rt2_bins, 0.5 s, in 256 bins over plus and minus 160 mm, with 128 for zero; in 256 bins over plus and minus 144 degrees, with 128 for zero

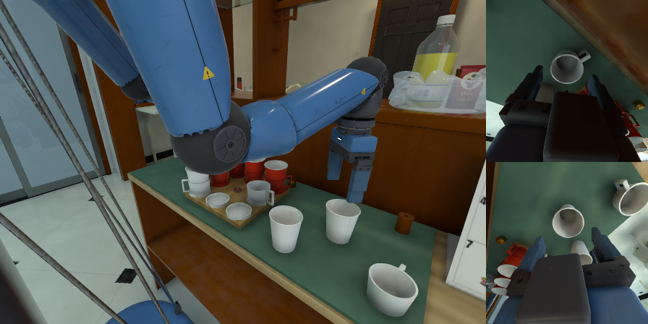R 467 -315 154, 0 1 -100, -71 -71 0, 92. L 594 213 91, 0 0 -100, 44 -90 0, 90. Base. Camera -3 -444 393, 68 63 -38, 67 -74 -2

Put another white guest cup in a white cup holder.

0 128 122 109 128 128 128 7 128 128 128 128 128 128 11 128 128 128
